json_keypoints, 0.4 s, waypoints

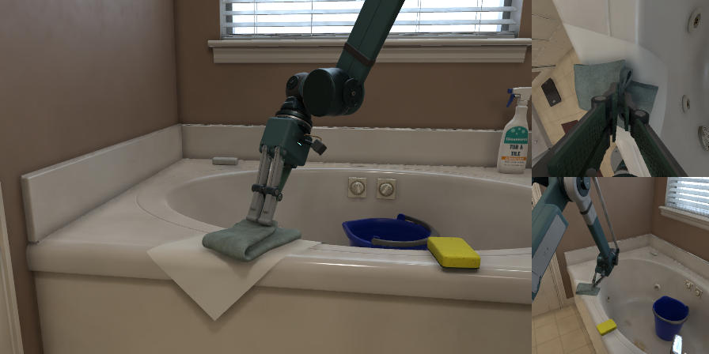R 868 138 549, -14 49 -86, 24 -83 -51, 7. Camera 130 692 847, 78 -59 -23, -60 -80 0
{"arm": {"points": [885.1, 79.5, 651.9, 864.7, 149.6, 555.7, 871.2, 126.9, 541.6]}}

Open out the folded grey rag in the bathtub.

{"arm": {"points": [840.4, 142.4, 809.8, 842.5, 182.7, 695.9, 854.5, 158.0, 690.8]}}
